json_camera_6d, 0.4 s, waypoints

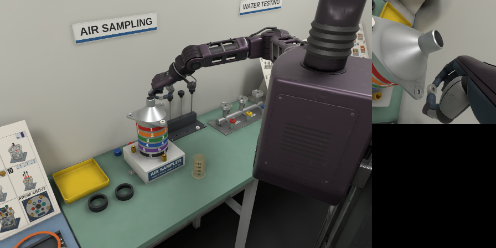R -91 -91 1004, -11 60 79, -99 2 -15, 6, tips 14 25 90, 15 51 92, 6 37 56, -8 35 50, -18 34 45. Base. Camera 1487, 1 -84 -54
{"arm": {"position": [-0.091, -0.091, 1.004], "rotation": [0.107, 0.796, -0.596, -0.989, 0.021, -0.149], "gripper": 0.006, "thumb": [0.014, 0.025, 0.090], "index": [0.015, 0.051, 0.092], "middle": [0.006, 0.037, 0.056], "ring": [-0.008, 0.035, 0.050], "little": [-0.018, 0.034, 0.045]}, "base": [0.000, 0.000, 0.000]}

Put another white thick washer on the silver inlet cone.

{"arm": {"position": [-0.091, -0.085, 1.009], "rotation": [0.107, 0.797, -0.595, -0.988, 0.020, -0.150], "gripper": 0.002, "thumb": [0.014, 0.027, 0.089], "index": [0.015, 0.048, 0.091], "middle": [0.006, 0.037, 0.056], "ring": [-0.008, 0.035, 0.050], "little": [-0.017, 0.034, 0.045]}, "base": [0.000, 0.000, 0.000]}
